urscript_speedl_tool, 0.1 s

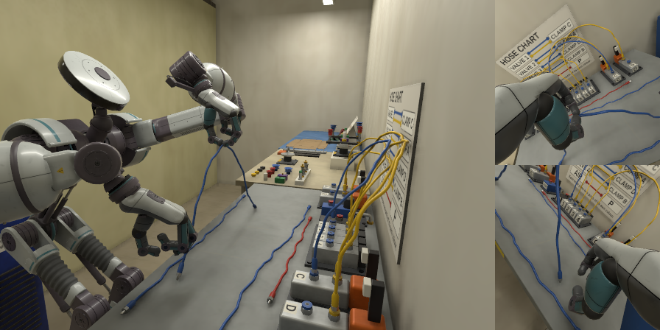R -177 355 626, 0 100 0, 99 0 11, 13, tips 24 35 133, 26 82 135, 9 54 93. L -65 146 884, 4 100 -1, -94 4 33, 0, tips 24 -47 134, 28 -66 136, 9 -56 78. Base. Camera 433, 0 22 98, 100 -1 0

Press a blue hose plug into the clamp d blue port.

speedl(in_tool([0.000, 0.000, 0.000, 0.00, 0.00, 0.00]), a=5) # right
rq_move(228) # right
set_thumb([0.000, 0.000, 0.000]) # right
set_index([0.000, 0.000, 0.000]) # right
set_middle([0.000, 0.000, 0.000]) # right
speedl(in_tool([0.001, -0.004, -0.049, 0.00, 0.00, 0.00]), a=5) # left
rq_move(255) # left
set_thumb([0.000, 0.000, 0.000]) # left
set_index([0.000, 0.000, 0.000]) # left
set_middle([0.000, 0.000, 0.000]) # left
set_base([0.000, 0.000, 0.00])
